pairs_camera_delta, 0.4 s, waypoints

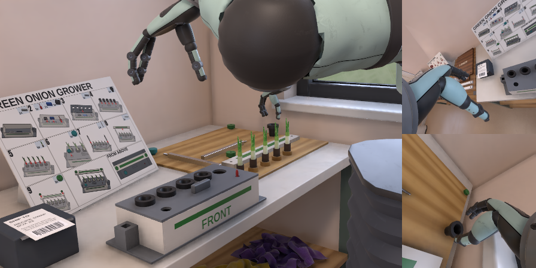R 239 -66 1587, 14 93 34, -58 -20 79, 50, tips 13 8 105, 20 71 105, 6 71 105. L -48 -89 710, 5 97 24, 99 -1 -16, 81, tips 13 10 103, 18 -89 104, 3 -90 105. Base. Camera 421, -5 -97 -25

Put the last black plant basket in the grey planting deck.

R: position x=+0 y=+5 z=+5 rotation rx=+0.5 ry=+0.0 rz=+0.1 thumb thumb_x=+0 thumb_y=+0 thumb_z=+0 index index_x=+0 index_y=+0 index_z=+0 middle middle_x=+0 middle_y=+1 middle_z=+0 | L: position x=+0 y=+0 z=-1 rotation rx=+0.1 ry=+0.0 rz=+0.0 | base forward=+0 left=+0 turn_left=+0.0
